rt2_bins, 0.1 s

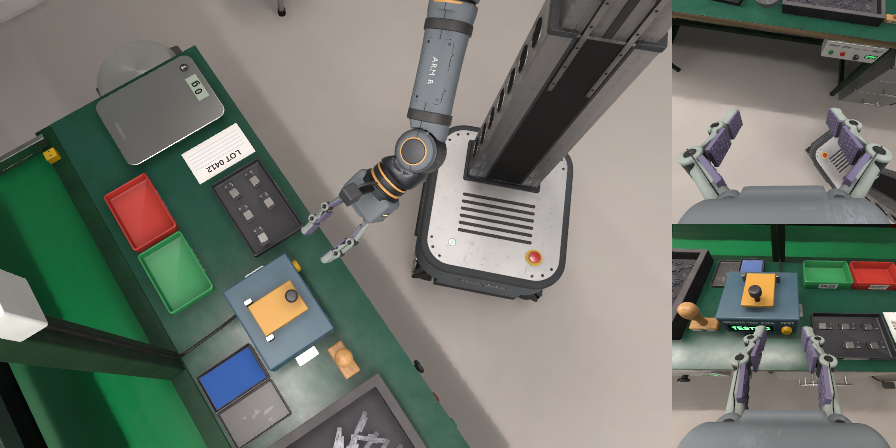R 379 -420 868, 58 -58 -58, -71 -71 0, 48. L 460 268 996, 55 -40 -73, -57 -82 2, 106. Camera 624 -335 1784, -29 -7 -95, -20 98 -1

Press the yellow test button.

0 128 128 129 128 129 128 61 128 128 128 128 128 128 0
